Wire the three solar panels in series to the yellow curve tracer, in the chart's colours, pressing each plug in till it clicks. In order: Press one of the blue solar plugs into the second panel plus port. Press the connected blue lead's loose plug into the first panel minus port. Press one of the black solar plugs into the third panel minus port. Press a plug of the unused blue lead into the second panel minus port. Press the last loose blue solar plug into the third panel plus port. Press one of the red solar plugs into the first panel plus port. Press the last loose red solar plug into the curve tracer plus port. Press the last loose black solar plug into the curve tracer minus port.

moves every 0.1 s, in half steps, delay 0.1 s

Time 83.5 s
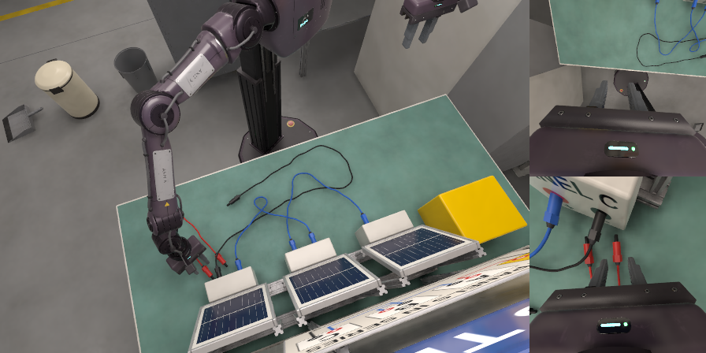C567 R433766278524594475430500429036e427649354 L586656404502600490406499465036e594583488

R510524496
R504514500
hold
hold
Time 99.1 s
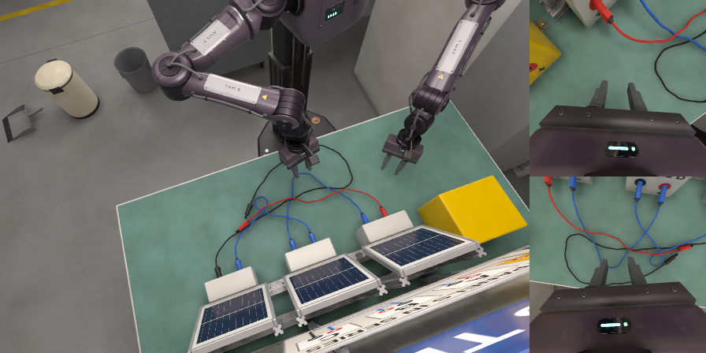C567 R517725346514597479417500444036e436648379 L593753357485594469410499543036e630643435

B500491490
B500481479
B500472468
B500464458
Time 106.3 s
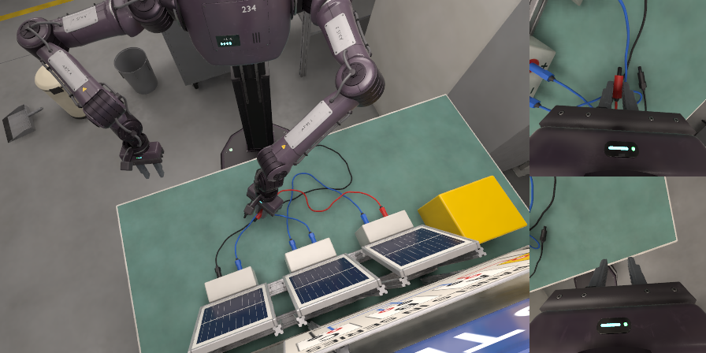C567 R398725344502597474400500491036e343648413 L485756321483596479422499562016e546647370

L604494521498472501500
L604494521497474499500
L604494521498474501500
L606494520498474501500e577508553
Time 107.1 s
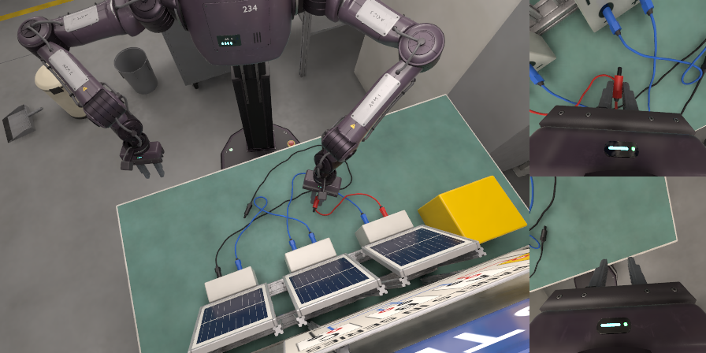C567 R398725344502597474400500491036e343648413 L532754330491595471403499525016e582645391

L604494521498474501500
L605496523498474501500e541512568
L608498521497474499500
L608500524497476499500
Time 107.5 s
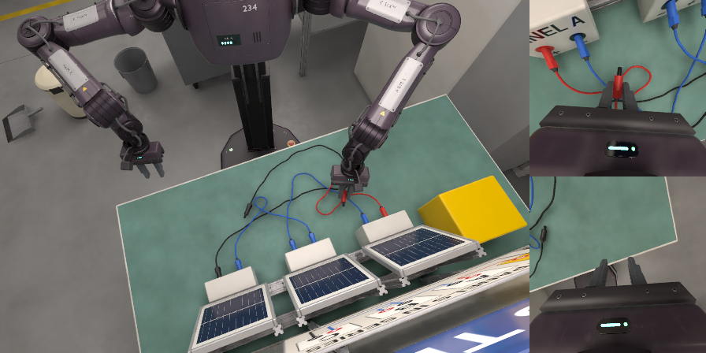C567 R398725344502597474400500491036e343648413 L553753334496595468400498507016e594645406

L607502522497478499500
L606504520497480499500
L606508520499480498500
L604510521499482498500
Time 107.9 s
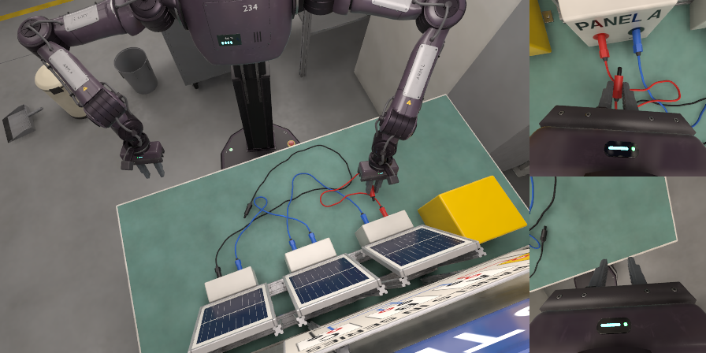C567 R398725344502597474400500491036e343648413 L580754340503594466401499487016e600646420

L602510522497482499500
L602510522497482499500
L604512521496484498500
L603512517496484498500
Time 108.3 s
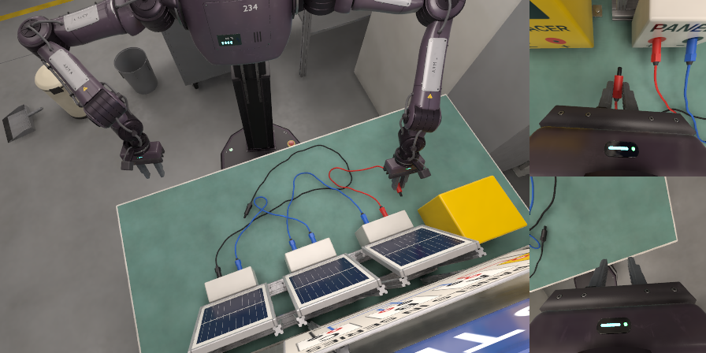C567 R398725344502597474400500491036e343648413 L600756344507594466403499476016e602647428

L605514511499486498500
L599514503499488498500
L576510492499492498500
L550506485
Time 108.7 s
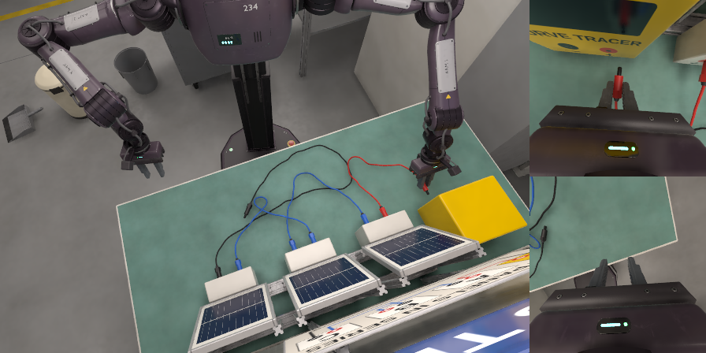C567 R399725344502597474400500491036e343648413 L625760346512593466406499465016e602648428

L523502488
L505500497500498500500
hold
hold
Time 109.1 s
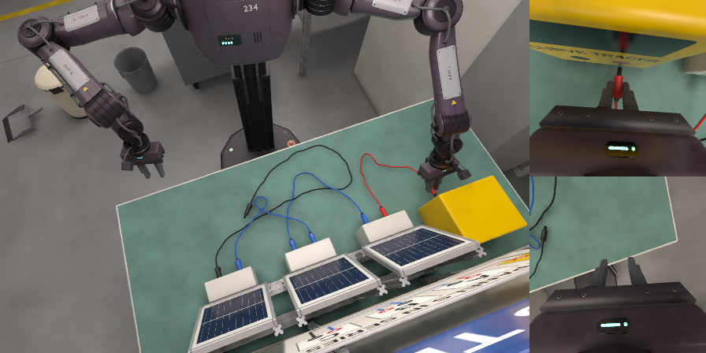C567 R399725344502597474400500491036e343648413 L630761343513593466407499463016e600650424

L499498503
hold
hold
L499498498
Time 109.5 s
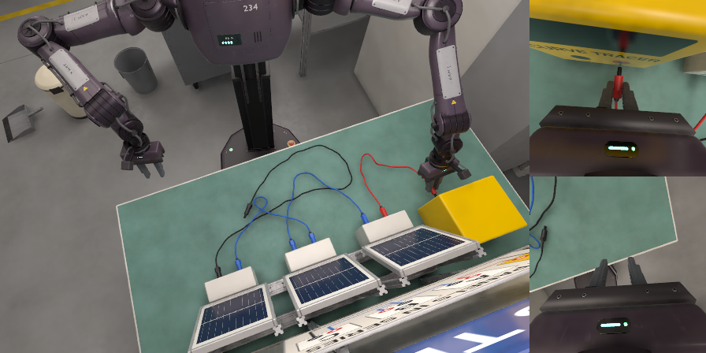C567 R399725344502597474400500491036e343648413 L630761343513593466407499463016e600650424

L500498496
L500498493
L502498492
L504498491
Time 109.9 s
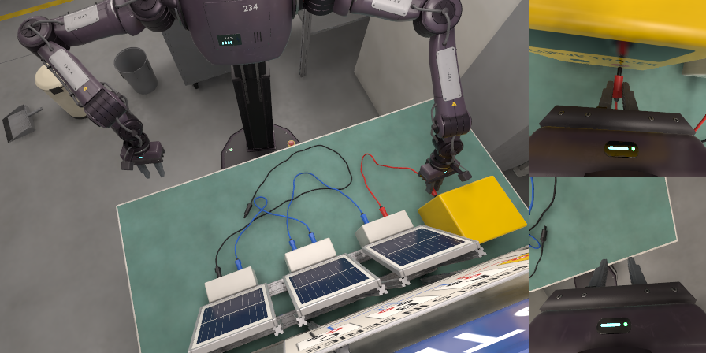C567 R399725344502597474400500491036e343648413 L631761342513593466407499463016e600651423

L504498491
L504496491
L504496491e494496480
L504496488e495498477
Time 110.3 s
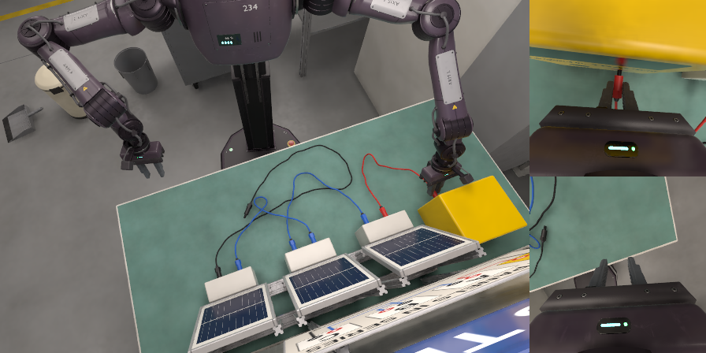C567 R398725345502597474400500491036e343648413 L631761340512593466407499463016e599651420

L505496485e494502483
L505496485e495508482
L505496482
L508496479
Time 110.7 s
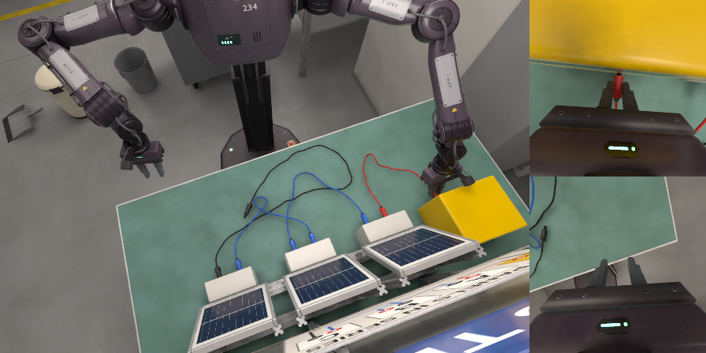C567 R398725345502597474400500491036e343648412 L632761339512594467407499463016e598651418

L508496476
L508496476
L510496475
L500500500497500499500
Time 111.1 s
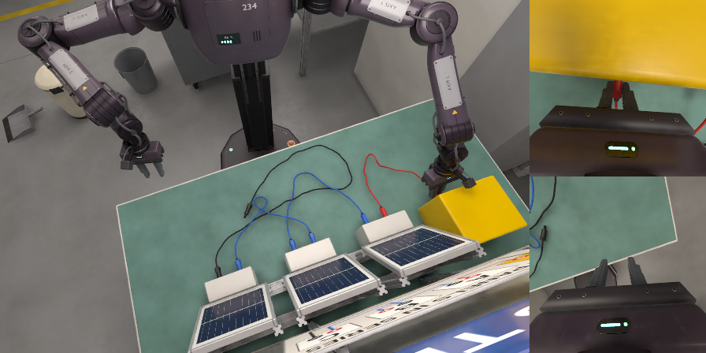C567 R398725345502597474400500491036e344648412 L632762338512594468407499464016e597652415

L500498500
hold
hold
hold
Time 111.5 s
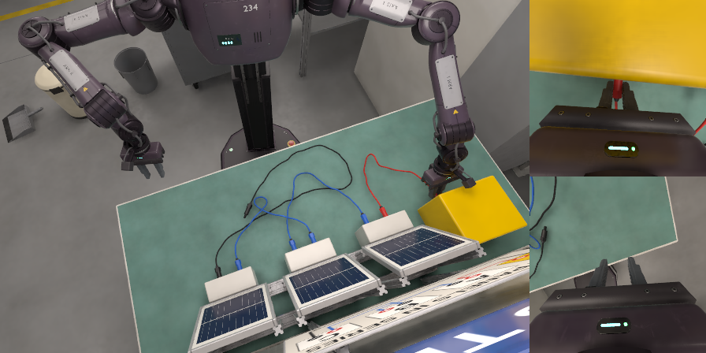C567 R399725344502597474400500491036e344648412 L632762338512594468407499464016e598651417

hold
L501496497496500498520
L501494497
hold
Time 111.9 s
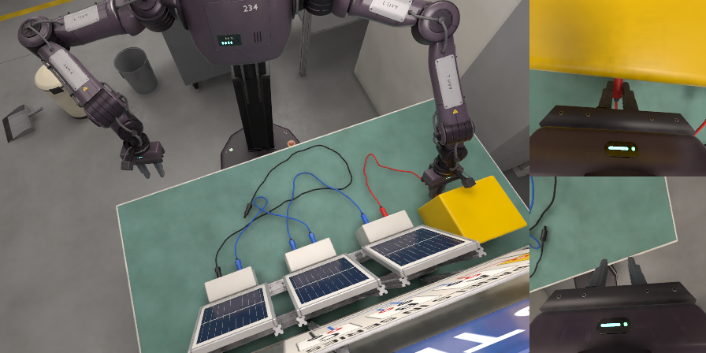C567 R398725344502597474400500491036e344648413 L632762338512594467407499464016e598651417

L501494497497498499500
hold
L498498504
hold
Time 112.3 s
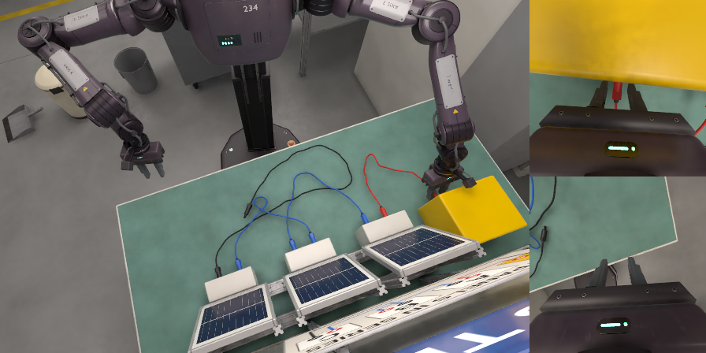C567 R398725344502597474400500491036e343648413 L632761337513593466407499463036e598651417

hold
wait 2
L498492504
L494478509
L481462515500502500500
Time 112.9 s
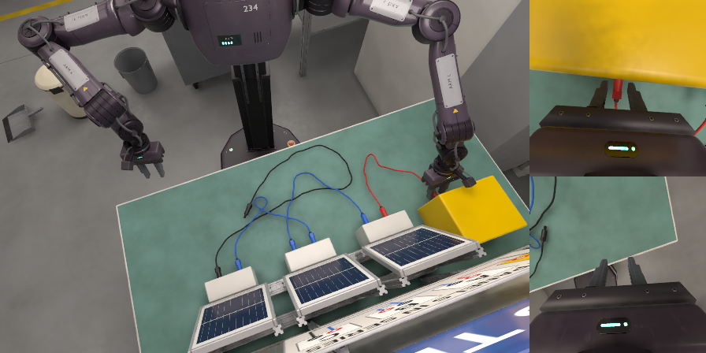C567 R399725344502597474400500491036e343648413 L632761337513593466407499463036e598651418

L451450517500506500500
L421452517500510500500
L401470509500514500500
L391488501500516500500
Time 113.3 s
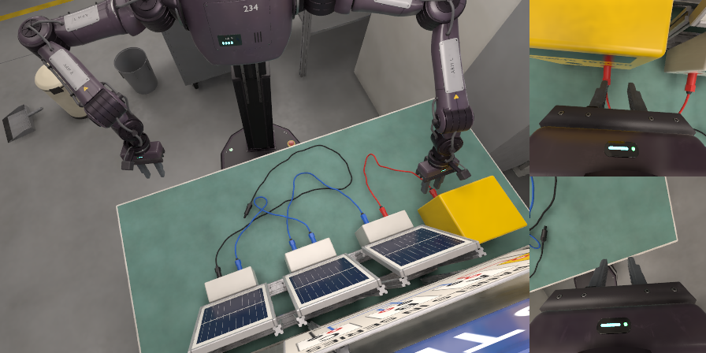C567 R399725345502597474400500491036e343648413 L622752341511593466406499467036e601647428

L389500497500514500500
L391504496500514500500e497496481
L389504497500516500500e494496473
L388500496500516500500e493500467
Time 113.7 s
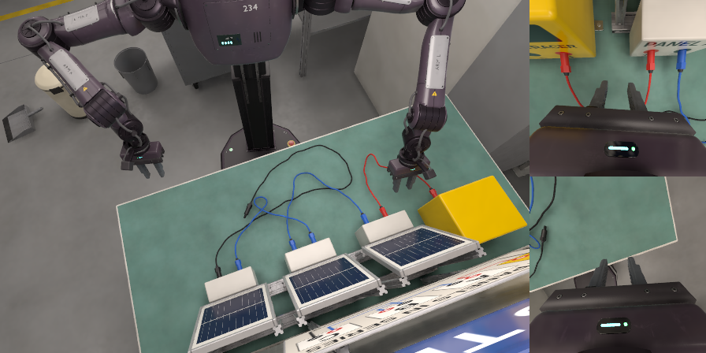C567 R398725344502597474400500491036e343648413 L598751340508593465402500478036e602646428

L389502497500516500500e490504462
L389502497500516500500e489504457
L390504499500516500500e484502449
L392502498500516500500
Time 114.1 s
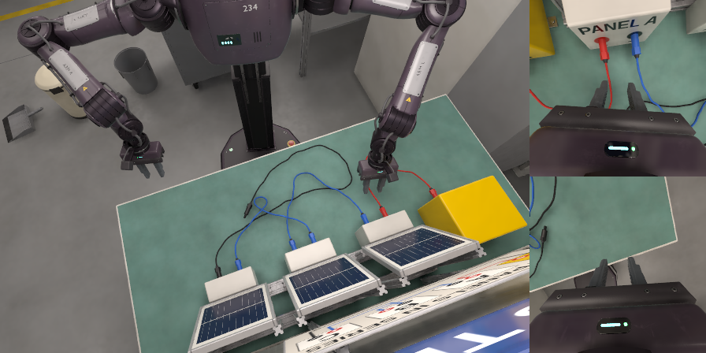C567 R398725344502597474400500491036e343648413 L573752338503593464400500490036e600646420

L392502498500514500500
L390504499501514502500
L390502499501516502500
L392502498500516500500e459508432
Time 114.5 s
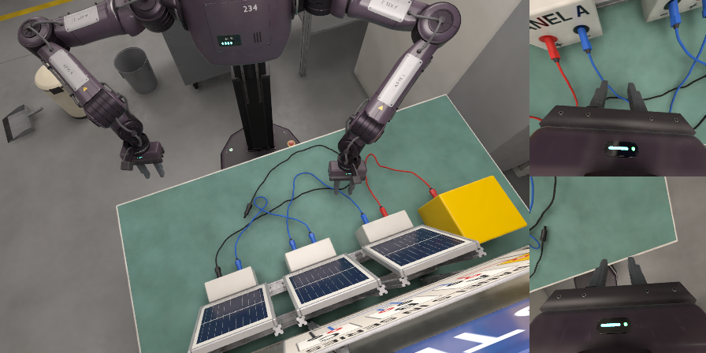C567 R398725344502597474400500491036e343648413 L549753337499593464400500502036e595648408

L392502498500516500500e449506428
L392502498500516500500
L392504498500516500500
L394502497500514500500e433514436
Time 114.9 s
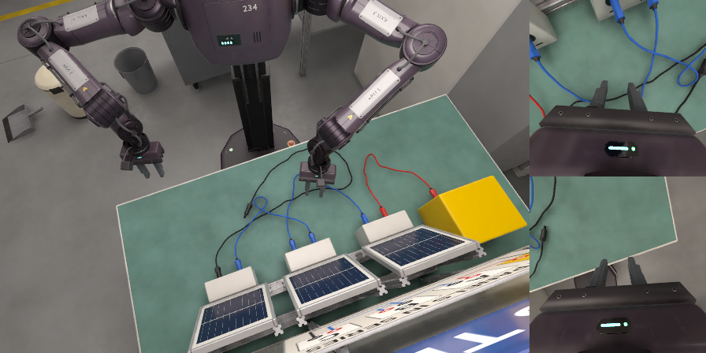C567 R398725344502597474400500491036e343648413 L525753336495593465401500514036e585650394

L394502497500514500500
L392502498500516500500
L391506501500516500500e418516450
L394508501500514500500
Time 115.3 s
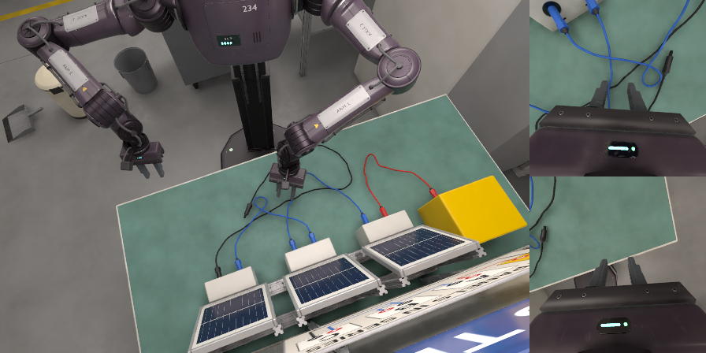C567 R398725344502597474400500491036e343648413 L500754335491594466403500526036e569654381

L397516499500510500500
L407526500498508501500
L429530500498506501500e431528485
L455524500e449516490
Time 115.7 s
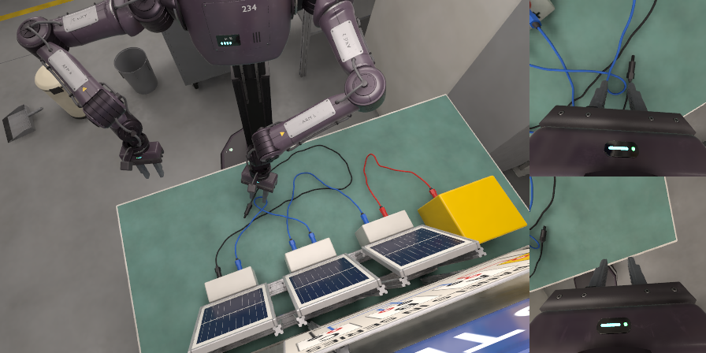C567 R398725344502597474400500491036e343648413 L477759334489594467406501534036e551660373

L481512500
L498504501
hold
hold
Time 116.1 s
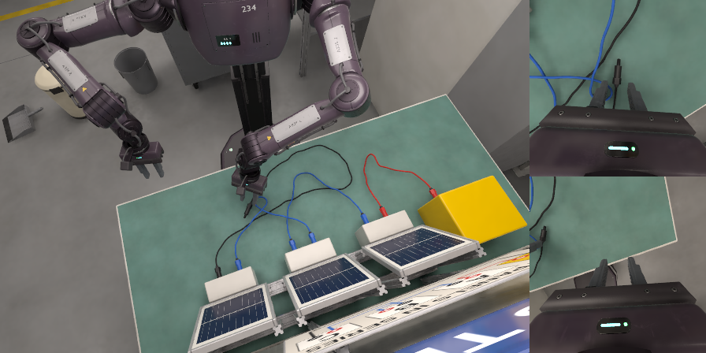C567 R398725344502597474400500491036e343648413 L471762334488593466406501535036e544662372

hold
hold
L497518495501500502495
L494536487503502501500
